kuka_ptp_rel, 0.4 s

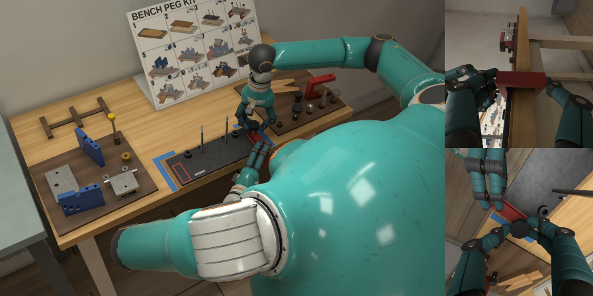R joints 75 48 -62 104 74 -92 30, 453 -128 62, 0 -1 -100, 77 63 0, 25, tips 0 -22 145, 12 20 147, -12 21 146. L joints 50 29 -89 91 -89 -37 133, 393 -122 -6, 53 -85 0, 1 0 -100, 70, tips 0 47 145, 12 -41 147, -12 -40 147. Torso joints 460. Base. Camera -203 425 934, 54 -37 -75, -53 -85 3

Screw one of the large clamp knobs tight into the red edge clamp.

R: PTP_REL {A1 -3.06, A2 -1.70, A3 4.45, A4 0.11, A5 -2.48, A6 -3.22, A7 46.54}
R: GRIP(9.9)
R: SET_thumb({thumb_x 0.0, thumb_y 0.9, thumb_z -0.4})
R: SET_middle({middle_x 0.0, middle_y -0.9, middle_z -0.5})
L: PTP_REL {A1 0.01, A2 0.02, A3 0.02, A4 0.05, A5 0.03, A6 0.01, A7 -0.06}
L: GRIP(55.8)
